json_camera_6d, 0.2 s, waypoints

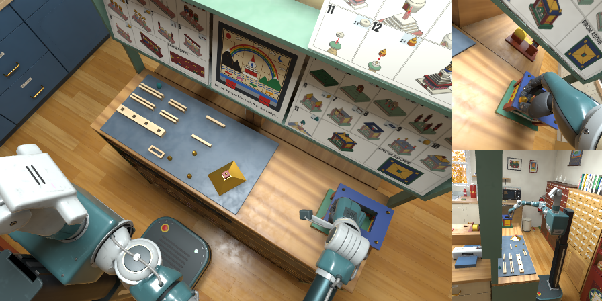R 317 191 836, 5 38 92, 55 -78 30, 10, tips 16 35 125, 24 61 126, 6 58 125, -10 43 56, -22 42 51. Base. Camera 1027, -5 -39 -92
{"arm": {"position": [0.317, 0.191, 0.836], "rotation": [-0.837, -0.489, 0.247, 0.545, -0.783, 0.298], "gripper": 0.010, "thumb": [0.016, 0.035, 0.125], "index": [0.024, 0.061, 0.126], "middle": [0.006, 0.058, 0.125], "ring": [-0.010, 0.043, 0.056], "little": [-0.022, 0.042, 0.051]}, "base": [0.000, 0.000, 0.000]}

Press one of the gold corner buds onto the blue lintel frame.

{"arm": {"position": [0.318, 0.196, 0.839], "rotation": [-0.836, -0.491, 0.243, 0.546, -0.783, 0.298], "gripper": 0.000, "thumb": [0.017, 0.044, 0.122], "index": [0.023, 0.054, 0.124], "middle": [0.006, 0.056, 0.124], "ring": [-0.010, 0.041, 0.057], "little": [-0.021, 0.041, 0.051]}, "base": [0.000, 0.000, 0.000]}
